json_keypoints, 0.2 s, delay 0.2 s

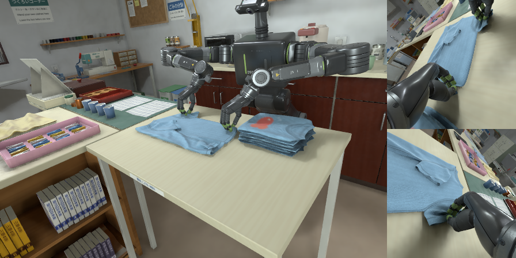R 470 -199 15, 3 -2 -100, 83 -55 3, 2, tips 16 42 121, 21 58 124, 4 59 124, -12 56 122, -28 58 109. L 529 84 15, 2 -3 -100, -64 77 -4, 0, tips 16 -43 122, 21 -57 125, 4 -56 124, -12 -54 122, -27 -56 109. Base. Camera 1273 542 404, -68 -61 -40, -63 77 -11
{"right": {"points": [466.5, -196.8, 134.4, 461.2, -192.7, 14.1, 479.3, -204.6, 14.9], "thumb": [16.1, 41.8, 121.4], "index": [20.6, 58.1, 124.2], "middle": [4.2, 58.9, 124.1], "ring": [-12.5, 56.0, 121.8], "little": [-27.8, 57.6, 109.3]}, "left": {"points": [525.6, 88.1, 135.0, 522.2, 91.9, 14.7, 534.9, 76.5, 15.5], "thumb": [16.4, -43.3, 121.9], "index": [21.0, -57.4, 125.0], "middle": [4.3, -56.1, 124.0], "ring": [-12.5, -53.9, 122.0], "little": [-27.3, -55.9, 109.2]}, "base": [0.0, 0.0, 0.000]}

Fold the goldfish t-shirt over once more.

{"right": {"points": [478.0, -202.6, 164.5, 467.4, -197.2, 44.7, 485.0, -206.8, 44.4], "thumb": [17.1, 49.8, 118.3], "index": [20.2, 52.2, 122.2], "middle": [4.3, 56.4, 123.2], "ring": [-12.5, 55.5, 121.8], "little": [-27.7, 57.4, 109.3]}, "left": {"points": [536.1, 81.8, 151.3, 527.7, 90.2, 31.5, 542.0, 76.2, 31.2], "thumb": [16.7, -52.5, 118.2], "index": [20.6, -49.9, 122.6], "middle": [4.3, -54.3, 123.1], "ring": [-12.5, -53.8, 122.0], "little": [-27.3, -54.9, 109.2]}, "base": [-0.1, 0.0, 0.000]}
